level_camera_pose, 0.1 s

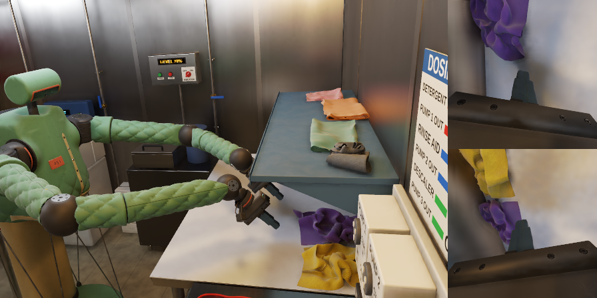R 123 676 1070, 72 69 -6, -69 72 6, 0. L 166 672 1263, 67 70 -23, -66 71 23, 0. Base. Camera 1646, -3 34 94, 100 8 0
R531669518572569494431572506000 L541668566567570477434571523000 B500500500

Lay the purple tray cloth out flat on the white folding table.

R535671515572570495431572505000 L542669560565571474434570526000
